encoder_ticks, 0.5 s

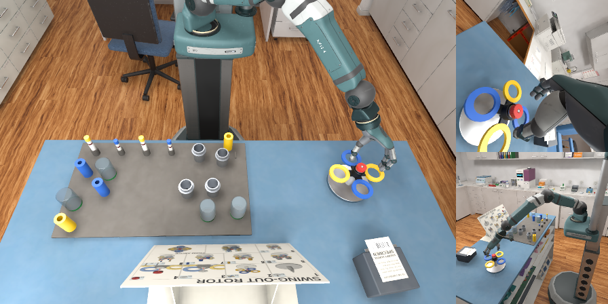R joints -46 59 65 14 -31, 590 534 153, 32 -12 -94, 35 94 0, 75, tips 15 2 124, 21 91 125, 4 92 125. Torso joints 748. Base. Camera 1039 51 862, -56 5 -83, 2 100 4
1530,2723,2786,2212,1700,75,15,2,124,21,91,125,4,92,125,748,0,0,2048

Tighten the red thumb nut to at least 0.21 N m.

1530,2723,2786,2212,1701,46,15,18,124,21,77,125,4,79,125,748,0,0,2048
